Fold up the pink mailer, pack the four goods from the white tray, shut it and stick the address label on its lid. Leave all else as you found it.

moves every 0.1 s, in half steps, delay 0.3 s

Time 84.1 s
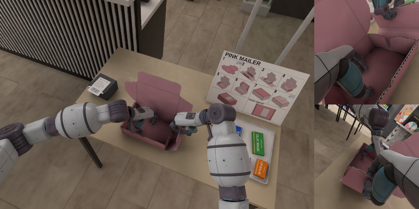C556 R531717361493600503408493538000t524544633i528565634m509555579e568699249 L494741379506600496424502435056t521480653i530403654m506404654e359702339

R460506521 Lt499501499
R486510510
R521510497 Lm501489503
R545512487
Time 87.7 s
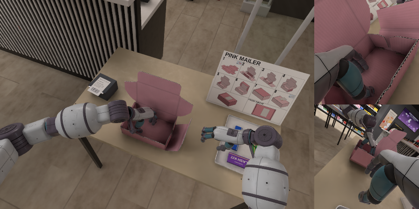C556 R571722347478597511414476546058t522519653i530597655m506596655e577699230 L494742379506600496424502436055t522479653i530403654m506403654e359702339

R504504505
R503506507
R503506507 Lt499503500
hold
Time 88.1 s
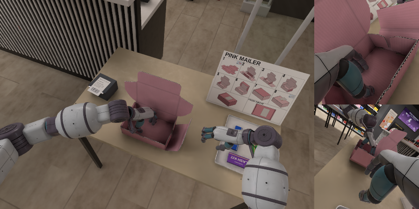C556 R571722347479597511414476546054t522521653i530595655m506595654e577699230 L494741379505600496424501435055t522479654i530403654m506403654e359702339

hold
Lt498503500
hold
R498522503501500503500 Lt498504500
R491548506503502507500
R471548514505502511500
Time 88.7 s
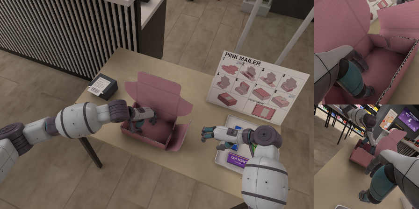C556 R571723348479597511414476546055t522520653i530596655m506596654e576699230 L494741379506600496424501435055t522479654i530403654m506404654e359702339

R450524524507500512500
R436492532509498516500 Lt498504499
R427476533509498518500 Lm500490503
R423472536512496522500
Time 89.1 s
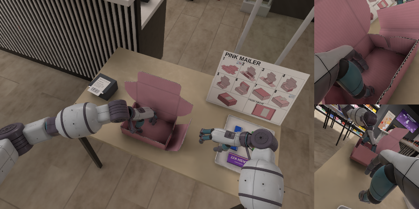C556 R567729349474596514416470546055t522520653i530596655m506596654e573704230 L494741379506600496424502435055t522480653i530403654m506404654e359702339

R417476541512494525500e468528527 Lt500502500m500492503
R410490546512492525500e461532534 Lt501496500i500502500m500499501
R403502548510492521500e455534539 Lt501492500i500504500m500502500
R396512551506492516500e450534543 Lt502489500i500506500m500503500
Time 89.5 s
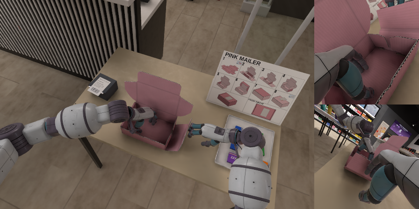C556 R551724356461590520420456541055t522520653i530596655m506596654e567709235 L494742379506600496424502435059t520483653i530403654m506404654e359703338

R397516549505492511500e454526544 Lm500503500
R425512537 Li500502500m500502500
R466508518 Lt501495500i500499500
R495504504500500500500 Lt500497500i500497500m500501501
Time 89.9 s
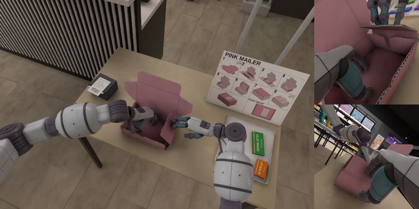C556 R533723364449583523424445534055t522520653i530595655m506596654e561714241 L494742379506600496423502436055t521481653i530407654m506404654e359702339

Lt500499500
Li500498500
Li500498500m500500501
Lt500499500
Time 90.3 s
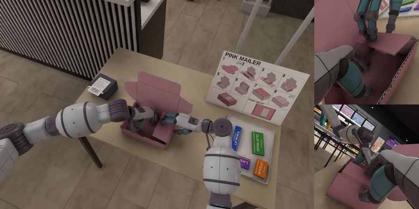C556 R523724368447582522425443532056t522520653i530596655m506596654e556716245 L494742379505600495423501436052t521478653i530407654m506404654e359702339

Lt501500500
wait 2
R502504501498498496500t500502500i500497500m500498500
R503506502496498492500t500505500i500494500m500495500
R505512503493498488500
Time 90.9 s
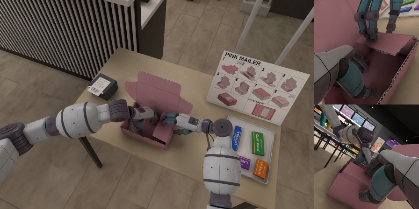C556 R523724368447582523425442532056t522520653i530596655m506596654e556716245 L494742379505600495423501436053t521479653i530405654m506405654e359702339

R507518504492500483500t500504500i500494500m500495500
R506524506492500480500t500499500i500494500m500495500 Lt500501500
R502526508491500477500t500499500i500499500m500499500
R502530508489500476500t500505499i500497499
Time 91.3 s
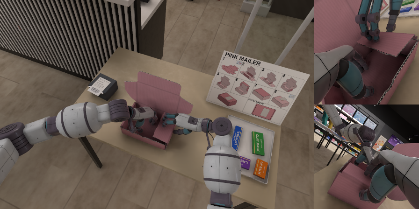C556 R524726368452585519421448532047t522524653i530590655m506593654e558714246 L494742379505600495423501436053t521479653i530405654m506405654e359702339

R502528508489500476500t500507499i500496499m500499500
R502532508490500479500
R502534508492500480500t500503500
R500532507493500481500t500503500i500495500m500498500
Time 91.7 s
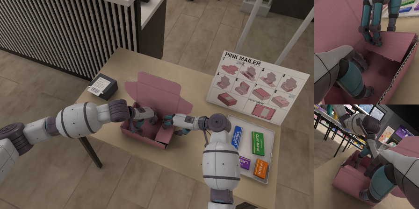C556 R525730368464592515415461535044t522525653i530588655m506591654e559711248 L494742379505600496423501436054t521479653i530405654m506405653e359702339

R499528504493500481500t500503500
R499524502493500486500t500504499i500494499m500497499
R501520503495500489500t500505499i500493498m500497499
R503516502497500493500t500505499i500492498m500497499
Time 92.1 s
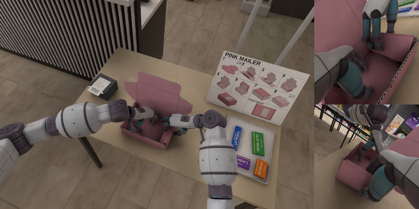C556 R525736369478597509410477536035t522531652i530585655m506588654e560709251 L494742379505600496423501436054t521479653i530405654m506405653e359702339

Rt500505500i500492499m500498500
R507508500502500504500t500504500m500498500
R507508500505500511500t500505499i500492499m500497500
R511510498506500516500t500506499i499490498m500496500
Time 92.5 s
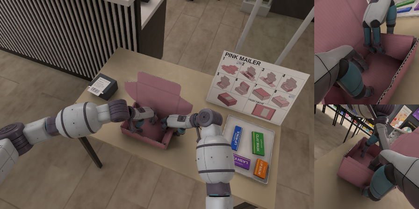C556 R525739369485599506409483537028t522536652i530583654m506585653e560708252 L494742379505600496423501436053t521479653i530405654m506404653e359702339

R511510498506500516500t500506499i499489498
R511510498507500519500t501507498i499488497m500496499
R510508499508500517500t501507499i500487497m500495499
R509506501504500512500t501508498i500486496m500494498
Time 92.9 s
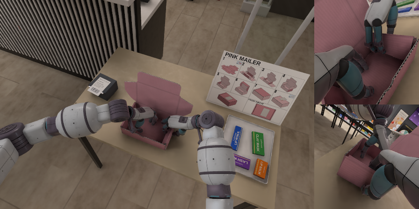C556 R525739369477597509410475536021t522541651i530582655m506583654e559711249 L494742379505600495423501436054t521479653i530405654m506405653e359702339

Ri500485496
Rt501508498m500494498
Ri500485495
Rt501509497
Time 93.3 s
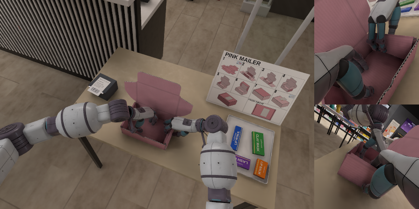C556 R526740369469594513413466535016t522544651i530580655m506581654e558713248 L494742379505600495423501436054t521479653i530405654m506405653e359702339

Rt501510497i499485495 L498518499i500499500
R503502502500500500500 L497494501t500501501m499499501
R502502501499500497500t501512497i499483495m501493498 L498464503t500503501i500497500m499497501
R499502502497500491500t501513496i500482494 L498424506t500504500i500497500m500497500e503462521
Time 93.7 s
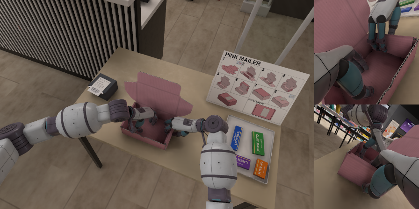C556 R526740369468594512413466536014t522545651i530578654m506579654e558713248 L494742379505600496423501436054t521479653i530405654m506405653e359702339

R496502502496500485500t502514496m500493498 L501394503t500503500i500497500e504450527
R493502503494500484500t502516495i500483494m500494498 L498384492496498495500e499454523
R492504502492500483500 L493394481489492488500
R493504503493500486500t502518494i499483494m500494498 L490426472479480474500
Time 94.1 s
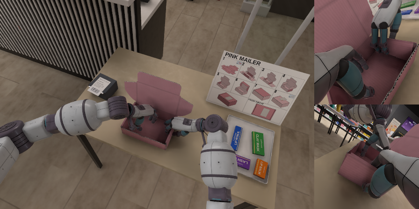C556 R527740369472595511412469536010t522546651i530575654m506577653e559712248 L493735380505600495423500436059t521482653i530403654m506402654e359699341

R494502501495500489500 L489464462469470460500
R497504501t502520493i499483494m500494498 L488492453463464451500
Rt503521492i500482493 L488496449461462447500
Rt503522491i500481493m501493498 L494498448461462447500
